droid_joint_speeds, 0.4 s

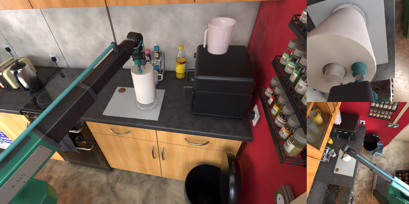R joints -70 102 204 225 1 -102 70, 357 836 1201, -1 1 -100, 0 -100 -1, 0. Torso joints 703. Camera 661 49 1752, -22 69 -69, 97 22 -9

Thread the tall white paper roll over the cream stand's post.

[0.00, -0.08, -0.005, -0.006, 0.00, 0.08, 0.00, 1.00, 0.000]
